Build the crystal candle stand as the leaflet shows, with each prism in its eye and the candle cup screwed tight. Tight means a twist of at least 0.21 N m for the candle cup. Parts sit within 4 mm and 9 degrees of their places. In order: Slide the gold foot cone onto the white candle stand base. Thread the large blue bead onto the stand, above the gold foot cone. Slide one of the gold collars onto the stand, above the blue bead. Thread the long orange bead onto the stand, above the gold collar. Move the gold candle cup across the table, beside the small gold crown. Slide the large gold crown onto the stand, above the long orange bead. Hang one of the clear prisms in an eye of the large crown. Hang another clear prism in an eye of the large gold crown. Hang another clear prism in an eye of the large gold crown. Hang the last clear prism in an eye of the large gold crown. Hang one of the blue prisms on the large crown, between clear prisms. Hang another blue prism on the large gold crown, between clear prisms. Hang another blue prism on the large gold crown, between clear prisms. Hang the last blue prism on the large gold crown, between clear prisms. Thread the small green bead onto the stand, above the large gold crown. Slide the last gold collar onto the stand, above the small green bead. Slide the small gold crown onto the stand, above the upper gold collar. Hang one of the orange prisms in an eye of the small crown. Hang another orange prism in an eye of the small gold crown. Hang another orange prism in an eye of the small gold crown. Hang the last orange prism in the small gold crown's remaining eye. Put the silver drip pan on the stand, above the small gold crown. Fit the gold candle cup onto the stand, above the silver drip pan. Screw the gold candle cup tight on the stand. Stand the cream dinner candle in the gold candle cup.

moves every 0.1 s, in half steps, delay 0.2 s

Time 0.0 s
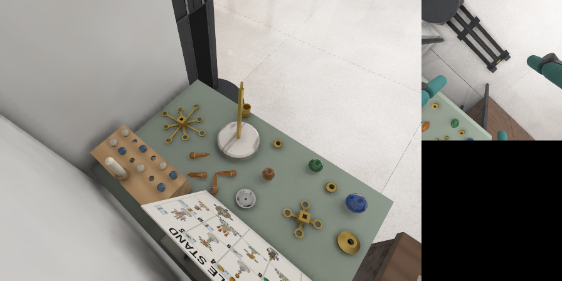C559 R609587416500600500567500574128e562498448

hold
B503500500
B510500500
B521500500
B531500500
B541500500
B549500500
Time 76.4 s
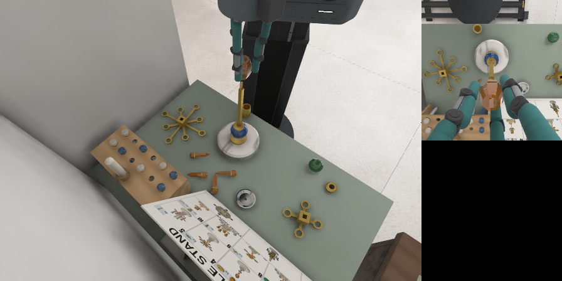C559 R512593351500600500600500501036e550487382

hold
hold
R500506500
R500512500
R501516502
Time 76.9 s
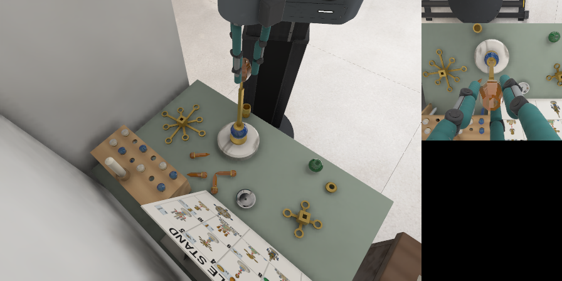C559 R512595351500600500600500501036e550488382

R501516502
R502514499
R500514500
R500514500500498500500
R500514500
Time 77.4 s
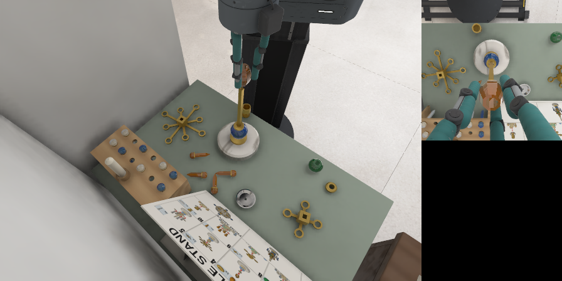C559 R512599351500600500600500501036e548488380

R500512500
R500510500
R500512500e501508495
R502512499
R503512501
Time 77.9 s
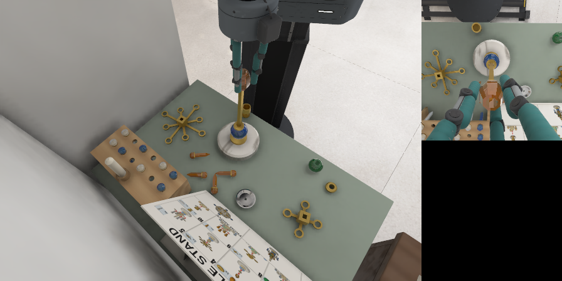C559 R512602351501600500600499502036e547489378

R503512501
R503514501
R503512501
R503512501
R503512501
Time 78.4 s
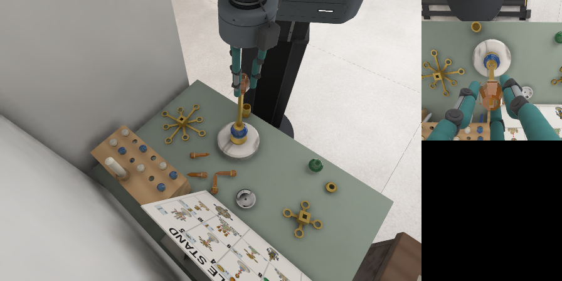C559 R512606351500600500600500502036e546491377

R503512501
R503512501
R503512501
R503512501
R503512501
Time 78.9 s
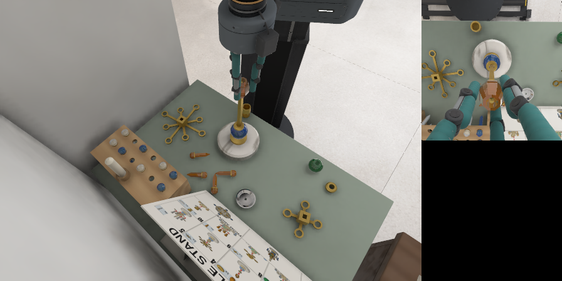C559 R512609351500600500600500502036e544492376

R503510501
hold
R503502501
hold
hold
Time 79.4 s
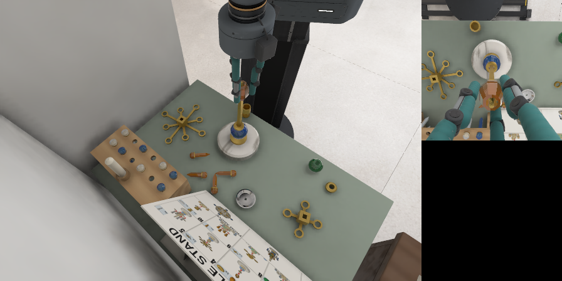C559 R512611351500600500600500502036e543493375

R502506499
R502512499
R503516498
R502516499
R503518501
R503520501
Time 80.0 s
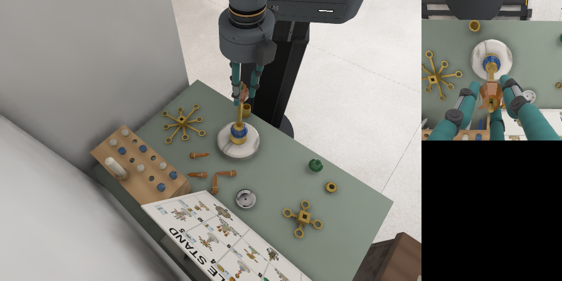C559 R512614351500600500600500502036e541494373

R503520501
R502520499
R502520499
R502518499
R503518501
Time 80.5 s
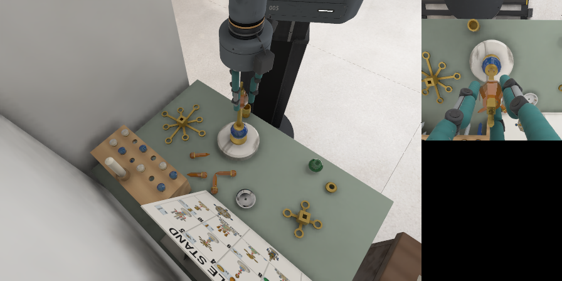C559 R512620350500600500600500502036e538497370

R503518501
R503520501
R503520501
R503518501
R503518501
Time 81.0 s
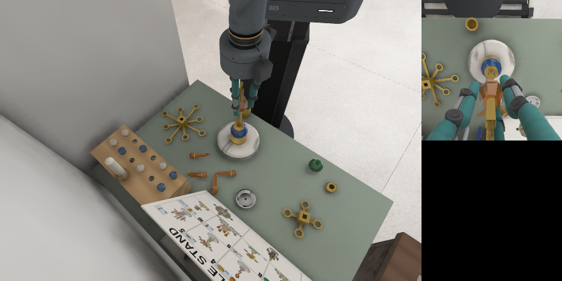C559 R512625350500600500600500502036e535499368

R503520501
R503520501
R503518501
R503518501
R503518501
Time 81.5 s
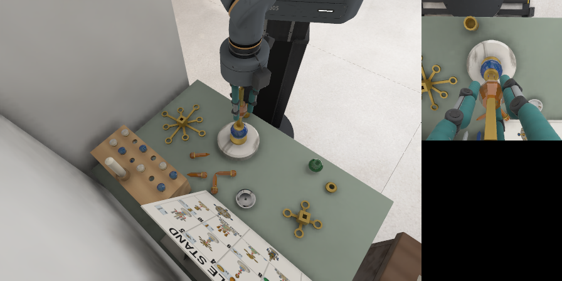C559 R512630351500600500600500502036e532503366

R503514501
R503508501
hold
hold
R502500499500502500529
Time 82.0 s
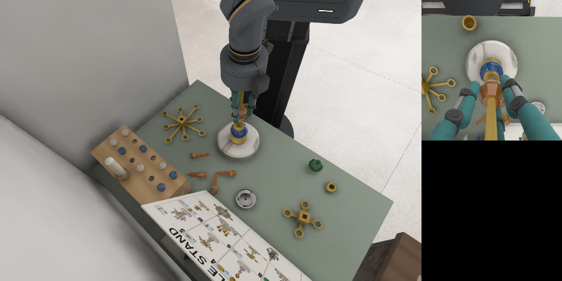C559 R512633351500600500600500502036e530505365

hold
hold
R500500500
hold
hold
R500498500
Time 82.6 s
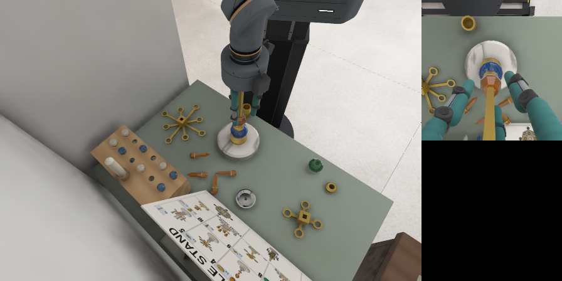C559 R512633351500600500600500501063e530505365

R500490500
R502480499
R502466499
R500454500
R500448500
